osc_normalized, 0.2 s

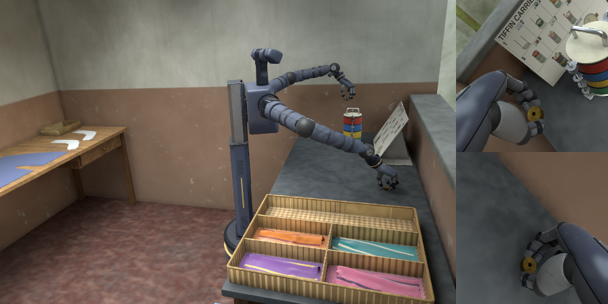R 586 -535 798, 0 0 -100, 99 -12 0, 19, tips 15 29 124, 24 63 125, 6 63 125, -10 40 65, -22 39 59. L 640 306 1054, -1 0 -100, -76 64 0, 17, tips 16 -29 124, 23 -61 125, 6 -62 125, -10 -43 56, -22 -42 51. Base. Camera -106 -2141 1630, -4 94 -34, 100 1 -8

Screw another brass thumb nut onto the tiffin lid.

[0.000, 0.000, 0.000, 0.000, 0.000, 0.000, 0.94, 0.003, 0.027, -0.009, 0.000, -0.011, -0.001, 0.000, -0.011, -0.006, 0.000, 0.000, -0.006, 0.005, 0.001, -0.009, 0.000, 0.000, 0.000, 0.000, 0.000, 0.000, 0.95, 0.000, 0.000, 0.000, 0.000, 0.000, 0.000, 0.000, 0.000, 0.000, 0.000, 0.000, 0.000, 0.000, 0.000, 0.000, 0.000, 0.000, 0.000]
